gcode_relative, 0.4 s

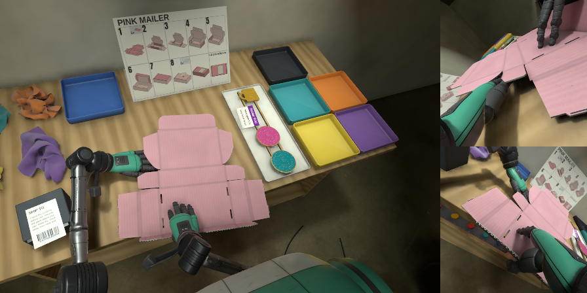R 374 49 812, -3 0 -100, 100 -5 -3, 83, tips 14 36 124, 24 124 115, 4 144 110, -16 132 110, -35 118 92. L 618 119 771, 0 -20 -98, 1 98 -20, 29, tips 58 -103 74, 26 -141 101, 5 -154 102, -17 -145 97, -40 -122 86. Base. Camera 182 103 1654, 45 -29 -84, -35 -93 13

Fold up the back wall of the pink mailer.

T1 G91 G1 X0.9 Y0.0 Z-6.4 A0.2 B1.8 C-0.1 S82.1
T1 M100 (index) -2.1 2.6 -1.7
T2 G91 G1 X1.1 Y-0.8 Z-0.1 A-0.2 B0.0 C-0.3 S27.8
T2 M100 (thumb) -1.7 -0.7 0.0
T2 M100 (middle) -0.1 -0.6 -1.7
